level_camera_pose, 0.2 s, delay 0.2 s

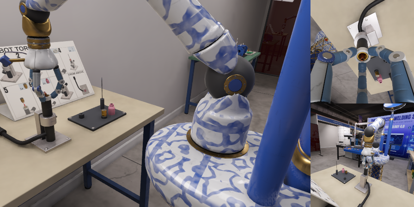R -329 275 672, -1 100 0, -5 0 100, 26, tips 0 -20 146, 19 11 146, -18 11 146. Camera 450, 3 38 92, 100 -7 0
R418569418499600500495500600026t500500500i500500500m500500500

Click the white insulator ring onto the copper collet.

R418571418500600500495500600011t500515494i482489490m519489490
